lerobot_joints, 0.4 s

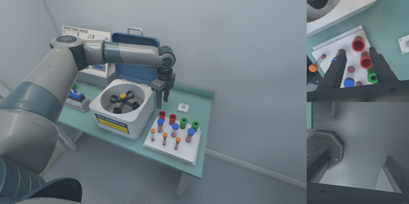R joints -5 121 25 115 -54 93 -146, 417 -437 480, 0 0 -100, 0 -100 0, 128. L joints 91 34 -97 100 89 -83 139, 613 159 178, 0 0 -100, 96 -29 0, 52. Torso joints 762. Base. Head 21 45. Camera 130 27 690, 66 25 -71, 35 -94 0
{"right_j1.pos": -4.8, "right_j2.pos": 120.8, "right_j3.pos": 25.1, "right_j4.pos": 114.7, "right_j5.pos": -54.3, "right_j6.pos": 92.6, "right_j7.pos": -146.2, "right_grip.pos": 100, "left_j1.pos": 90.7, "left_j2.pos": 34.0, "left_j3.pos": -97.1, "left_j4.pos": 100.0, "left_j5.pos": 89.3, "left_j6.pos": -83.3, "left_j7.pos": 139.0, "left_grip.pos": 40, "t1.pos": 762.4, "forward.pos": 0.0, "left.pos": 0.0, "turn_left.pos": 0.0, "pan.pos": 20.7, "tilt.pos": 45.2}

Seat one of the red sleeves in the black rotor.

{"right_j1.pos": -4.8, "right_j2.pos": 120.6, "right_j3.pos": 25.0, "right_j4.pos": 114.9, "right_j5.pos": -54.5, "right_j6.pos": 92.5, "right_j7.pos": -146.1, "right_grip.pos": 100, "left_j1.pos": 84.2, "left_j2.pos": 32.4, "left_j3.pos": -100.0, "left_j4.pos": 97.3, "left_j5.pos": 83.1, "left_j6.pos": -77.8, "left_j7.pos": 139.7, "left_grip.pos": 40, "t1.pos": 764.2, "forward.pos": 0.0, "left.pos": 0.0, "turn_left.pos": 0.0, "pan.pos": 20.6, "tilt.pos": 45.2}
